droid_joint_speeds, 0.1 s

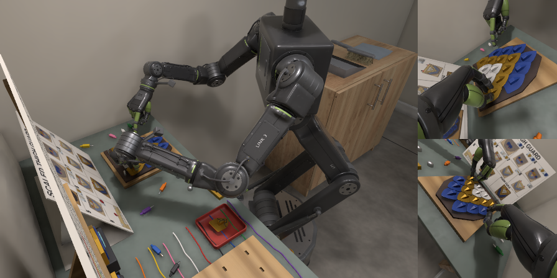R joints 41 15 -31 84 53 -74 -27, 552 -42 53, 5 9 -99, 51 85 10, 0, tips 33 78 94, 29 110 121, 5 40 64, -10 37 59, -22 38 55. L joints 41 32 -28 80 71 -75 -32, 549 190 44, -6 -12 -99, -60 79 -5, 6, tips 16 -36 124, 24 -57 126, 5 -56 125, -10 -41 58, -21 -40 53. Torso joints 406. Base. Camera 293 935 753, 0 -78 -63, -100 2 -2

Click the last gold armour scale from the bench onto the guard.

[0.07, 0.01, 0.01, 0.18, -0.01, -0.16, 0.17, 1.00, 0.000, 0.000, 0.000, 0.000, 0.000, 0.000, 0.000, 0.000, 0.000, 0.000, 0.000, 0.000, 0.000, 0.000, 0.000, 0.00, 0.01, 0.00, 0.02, 0.00, -0.01, 0.01, 0.94, 0.000, 0.035, 0.005, 0.004, -0.030, 0.006, 0.000, -0.020, 0.005, 0.001, 0.012, 0.014, -0.004, -0.001, 0.011, 0.000, 0.000, 0.000, 0.00]
